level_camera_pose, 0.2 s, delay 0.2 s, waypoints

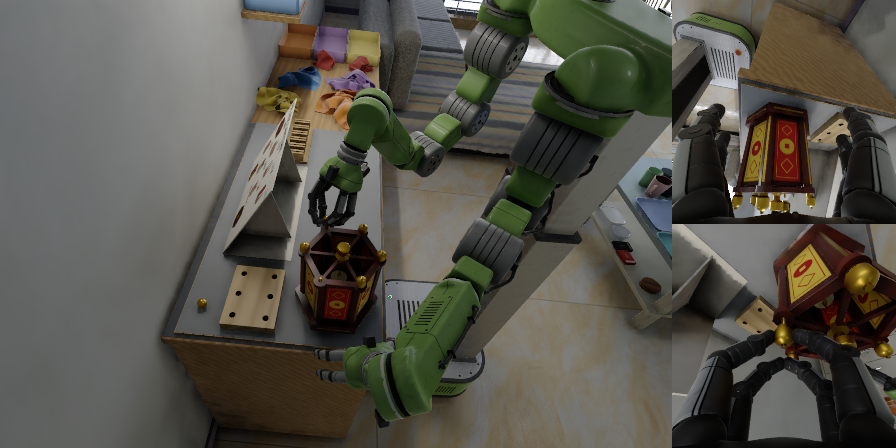R 21 601 563, -31 89 -33, 72 -1 -69, 15, tips 18 -15 146, 18 16 146, -18 5 146, -18 -5 145. L 99 700 288, -10 87 49, -98 0 -20, 126, tips 18 74 147, 18 -74 147, -18 -74 147, -18 74 147. Base. Camera 1645, 6 74 67, 100 -8 0
R505650391469589467572499431015t500500500i500500500m500500500r500500500 L525675322490587549402500480126t500500500i500500500m500500500r500500500 B500500500

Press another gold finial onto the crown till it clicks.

R505650391469589467571499430001t500517492i500475488m500478487r500521488 B500501500
